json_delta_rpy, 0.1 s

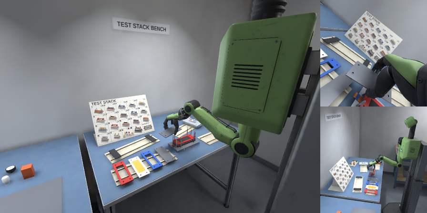R 463 -163 130, 12 0 -99, 99 -2 12, 53, tips 15 13 124, 23 81 125, 7 81 125, -10 42 56. Base. Camera -47 455 559, 66 -68 -32, -71 -70 1

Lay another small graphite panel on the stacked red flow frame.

{"arm": {"position": {"x": -0.5, "y": -0.1, "z": -0.2}, "grip": 0.40}, "base": {"forward": 0.0, "left": 0.0, "turn_left": -2.9}}
